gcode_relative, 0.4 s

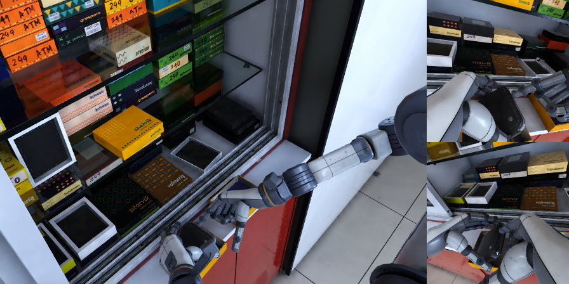R 427 60 100, -6 76 -65, 100 4 -5, 63, tips 15 -6 125, 15 100 126, 6 43 74, -10 40 66, -21 39 60. L 467 93 65, 14 -76 -64, -99 -11 -8, 96, tips 15 11 123, 21 -106 124, 4 -105 125, -12 -105 122, -29 -105 102. Camera 98 424 864, 49 -53 -69, -74 -68 -1

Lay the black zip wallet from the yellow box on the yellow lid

T1 G91 G1 X0.0 Y0.0 Z0.0 A0.0 B0.0 C0.0 S62.7
T2 G91 G1 X0.0 Y0.0 Z0.0 A0.0 B0.0 C0.0 S86.1
T2 M100 (thumb) 0.2 -5.7 0.1
T2 M100 (index) 0.0 6.8 0.4
T2 M100 (middle) 0.1 5.8 -0.3
T2 M100 (ring) 0.1 5.1 -0.3
T2 M100 (little) 0.9 2.3 1.0
